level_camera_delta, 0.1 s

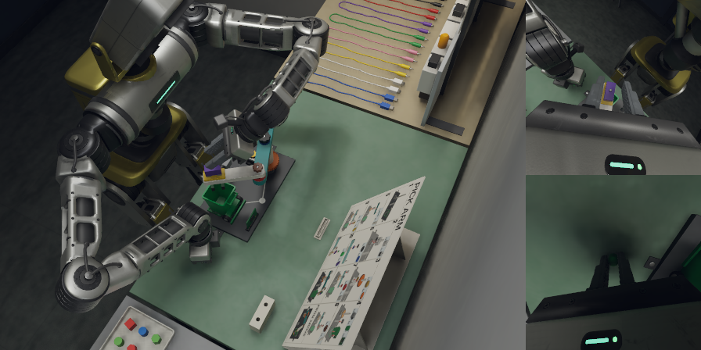R -231 1217 517, 0 100 0, -3 0 100, 17. L -192 977 662, -73 67 -9, -12 0 99, 32. Base. Camera 1231, -6 85 53, 100 7 0

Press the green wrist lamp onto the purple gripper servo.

R500500500500500500484 L500500500500500500500
